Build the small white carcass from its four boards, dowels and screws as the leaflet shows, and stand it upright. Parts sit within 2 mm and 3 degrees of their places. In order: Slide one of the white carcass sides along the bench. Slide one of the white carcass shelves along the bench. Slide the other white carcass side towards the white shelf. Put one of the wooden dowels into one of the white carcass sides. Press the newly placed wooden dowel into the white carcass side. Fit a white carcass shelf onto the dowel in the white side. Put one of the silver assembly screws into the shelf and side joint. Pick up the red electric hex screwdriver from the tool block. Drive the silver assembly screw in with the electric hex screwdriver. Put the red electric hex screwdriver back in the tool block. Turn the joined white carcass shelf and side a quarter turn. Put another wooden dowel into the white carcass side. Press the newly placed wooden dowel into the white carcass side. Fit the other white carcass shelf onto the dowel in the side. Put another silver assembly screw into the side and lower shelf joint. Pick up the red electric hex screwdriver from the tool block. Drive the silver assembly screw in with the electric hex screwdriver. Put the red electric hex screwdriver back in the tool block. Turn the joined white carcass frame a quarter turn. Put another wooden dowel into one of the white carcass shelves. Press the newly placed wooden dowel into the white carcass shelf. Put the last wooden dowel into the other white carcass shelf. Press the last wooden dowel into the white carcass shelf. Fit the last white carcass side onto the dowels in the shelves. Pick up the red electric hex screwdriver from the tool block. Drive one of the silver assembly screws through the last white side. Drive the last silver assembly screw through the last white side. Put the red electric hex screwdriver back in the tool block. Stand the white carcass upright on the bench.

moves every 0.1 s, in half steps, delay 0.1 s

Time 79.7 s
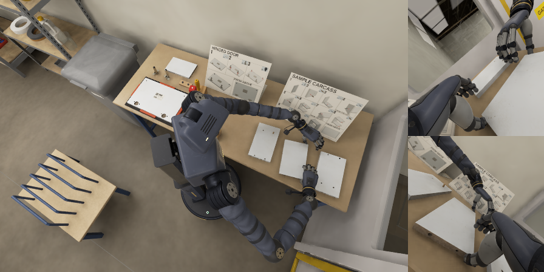C566 R605811321514590542528456585063t515505625i521583625m504583625r487583622l473586609e539755227 L625811363532589469438545564060t513492624i521418625m504417625r488417622l473415609e520766411

R492464510t501520499 L490466492t516488500
R489458512t501521498 L487460493
R482454515t501522498 L482454496t515487499e492490537
R478448516t502522498 L478450499
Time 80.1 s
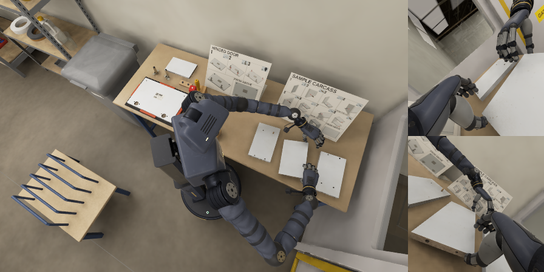C566 R603804321514590542528456585061t514507624i521583625m504583625r487583622l473586609e539751224 L623803364532589469438545565059t515492625i521418625m504417625r488417622l473415609e519765415

R471446518t502522498 L469448501t515487499
R465448521 L463450502t514487499
R460452522t502521498 L458454505
R456456523t503521498e503462486 L454458506
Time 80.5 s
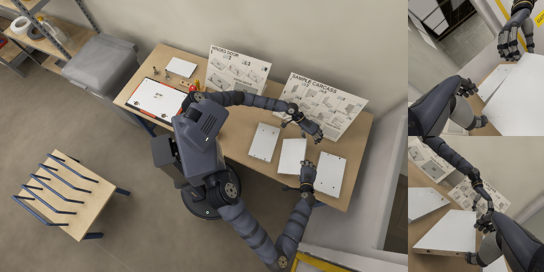C566 R596793323514590542528456585059t514509624i521583625m504583625r487583622l473586609e539743220 L617793367532589469438545565057t516490624i521418625m504417625r488417622l473415609e515763426

R452460524t503521498 L450464505
R450466524 L448470505
R450474524 L448476505t513489499
R454480525 L448482503
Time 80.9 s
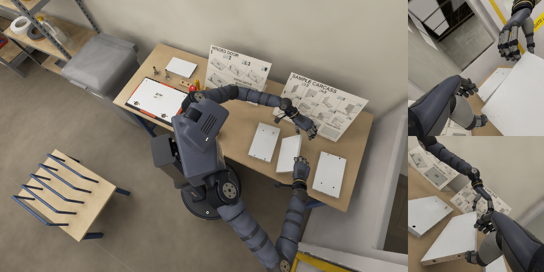C566 R586786326514590542528456585057t515511624i521583625m504583625r487583622l473586609e539735217 L607786370532589469438545565056t516489624i521418625m504417625r488417622l473415609e508762435

R458484524 L452488502
R460488522 L457492501
R465492521 L461496500t513490499
R469494520 L466498499
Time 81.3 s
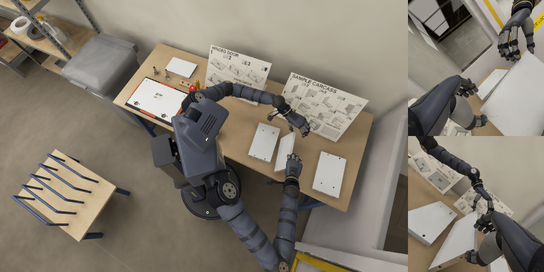C566 R577784329514590542528456585057t515511624i521583625m504583625r487583622l473586609e537734215 L598784373533589469438545565056t515488624i521418625m504417625r488417622l473415609e501762442

R476496517 L472500496t513490499
R484498515t503519498 L479502493
R491500512 L485502493t513491499
R494500511 L490502492
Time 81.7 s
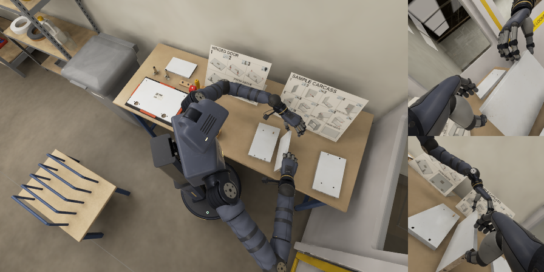C566 R572784330514590542528456585057t515511624i521583625m504583625r487583622l473586609e536737215 L593783375532589469438545565056t515488624i521418625m504417625r488417622l473415609e496761445

Rt502518498
hold
Lt513492499
hold
R498498510 L494502489
R489498514 L483502492
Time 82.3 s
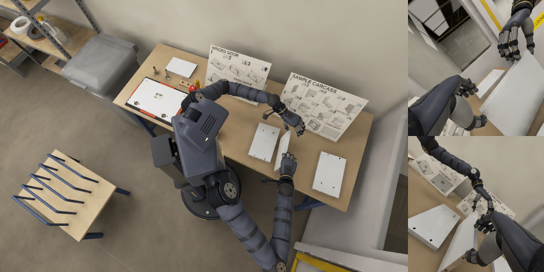C566 R571784331514590542528456585057t515511624i521583625m504583625r487583622l473586609e536737215 L592783375532589469438545565056t515489624i521418625m504417625r488417622l473415609e495761446

R480500516 L474502496t513492500
R481500510 L480500498
R491500504t502517498 L492500498
R498500500 L498502498
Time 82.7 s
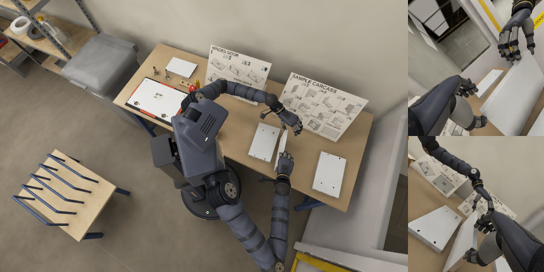C566 R568784332514590542528456585056t515512624i521583625m504583625r487583622l473586609e534739215 L589783376532589469438545565057t515490624i521418625m504417625r488417622l473415609e493761448

R500498500 L500502498
R498498500t501514499 L500500500
R497498497t501512499 L500500502
R495498495t501510499 L499500504t508494499
